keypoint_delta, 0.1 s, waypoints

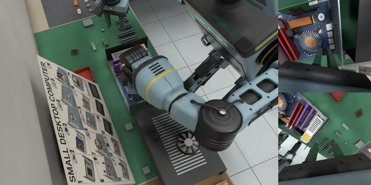R -108 685 720, 1 100 0, -96 1 26, 43. L -27 782 460, 0 100 0, -5 0 -100, 17. Base. Camera 1641, -2 86 51, 100 2 0

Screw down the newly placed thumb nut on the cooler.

R501500499499501500500501502 L501501499478500515521500486 B500500500
